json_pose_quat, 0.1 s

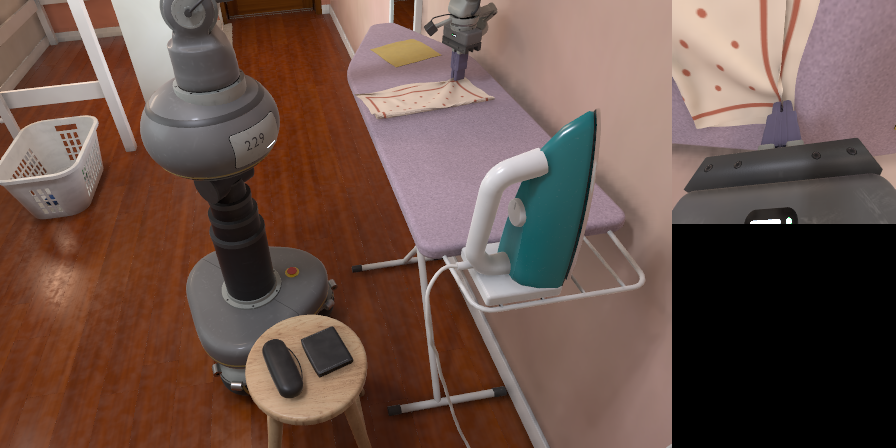R 431 487 900, 1 0 -100, -89 46 -1, 2. Camera 916 -675 1449, -47 59 -65, 81 59 -5
{"arm": {"position": [0.431, 0.487, 0.900], "rotation": [0.002, -0.519, 0.855, -0.002], "gripper": 0.002}}

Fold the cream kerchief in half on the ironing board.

{"arm": {"rotation": [0.002, -0.517, 0.856, -0.001], "gripper": 0.003}}
